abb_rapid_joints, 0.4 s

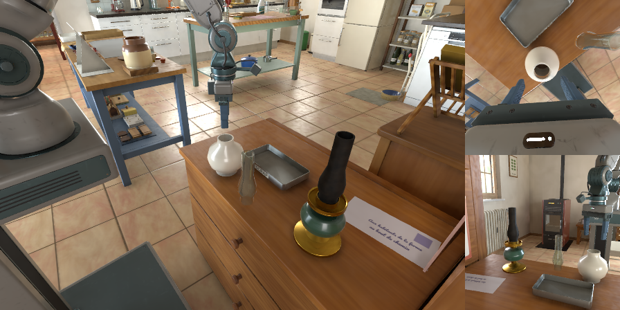R joints -10 38 -25 116 30 32 4, 505 -82 200, 0 0 -100, -64 -76 0, 75. Torso joints 590. Camera 95 -625 533, 51 64 -57, 77 -63 -1
MoveAbsJ [-9.7,38.2,-25.1,116.0,30.0,32.1,3.5], vmax, fine, tool0;
g_MoveTo 74.8;
Set_torso [590.2];

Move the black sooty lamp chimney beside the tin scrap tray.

MoveAbsJ [-9.8,33.4,-28.9,114.4,25.7,38.5,4.5], vmax, fine, tool0;
